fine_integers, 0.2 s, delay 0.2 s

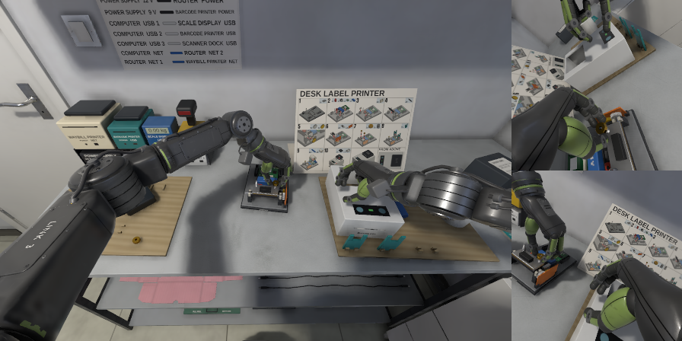R 462 -231 971, 23 26 -94, 96 7 26, 29, tips 15 25 125, 23 69 125, 6 69 125, -10 40 66, -22 39 59. L 551 -63 912, 0 -2 -100, -6 100 -2, 16, tips 16 -30 124, 24 -61 126, 6 -61 125, -10 -43 56, -22 -42 51. Base. Head 0 43. Camera 105 -3 1381, 73 0 -69, 0 -100 0
46203,-23111,97127,-20596,-22993,-5548,2938,1488,2473,12452,2343,6912,12503,582,6911,12497,-980,4004,6606,-2153,3944,5948,55059,-6342,91194,881,-31361,291,1584,1557,-3021,12442,2440,-6060,12592,617,-6149,12520,-1037,-4313,5557,-2196,-4176,5072,0,0,0,0,7578

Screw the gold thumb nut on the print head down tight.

46217,-23018,97145,-20597,-23002,-5536,2938,1504,2481,12453,2346,6917,12501,586,6849,12493,-980,4005,6617,-2136,3945,5954,54908,-6302,91181,10129,-29761,356,2249,1461,-2693,12451,2442,-6364,12491,617,-6544,12530,-1060,-4346,5534,-2126,-4090,5127,-6,-12,1,0,7582
